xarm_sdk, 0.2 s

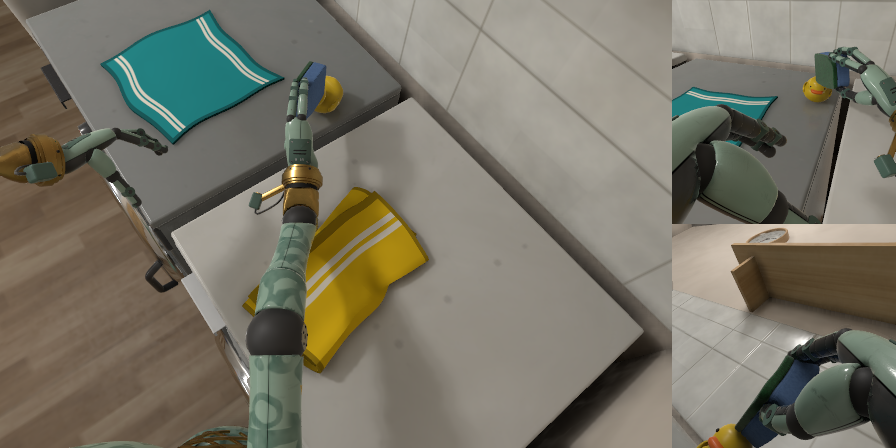R 687 -93 95, 90 12 -42, 41 6 91, 50, tips 13 34 104, 19 96 101, 3 99 104. L 502 95 140, -4 -68 -73, -100 6 0, 80, tips 13 7 104, 18 -86 105, 3 -85 105. Camera 191 -200 710, 44 2 -90, 15 -99 6
right.set_servo_cartesian([687.4, -93.0, 95.1, 114.7, 0.3, 97.8])
right.set_gripper_position(531)
right.move_thumb(12.9, 34.1, 104.0)
right.move_index(18.5, 95.7, 101.4)
right.move_middle(3.0, 98.5, 104.1)
left.set_servo_cartesian([502.3, 95.3, 140.2, 179.9, -43.0, -93.2])
left.set_gripper_position(847)
left.move_thumb(12.6, 7.4, 104.1)
left.move_index(17.8, -85.6, 105.4)
left.move_middle(3.0, -85.5, 105.0)

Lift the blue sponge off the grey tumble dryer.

right.set_servo_cartesian([687.3, -93.7, 94.7, 114.7, 0.3, 97.7])
right.set_gripper_position(374)
right.move_thumb(13.5, 37.7, 102.8)
right.move_index(18.1, 93.9, 102.4)
right.move_middle(3.3, 97.7, 104.2)
left.set_servo_cartesian([502.3, 95.4, 140.2, 179.9, -42.9, -93.2])
left.set_gripper_position(850)
left.move_thumb(12.6, 7.6, 104.7)
left.move_index(17.7, -86.5, 105.7)
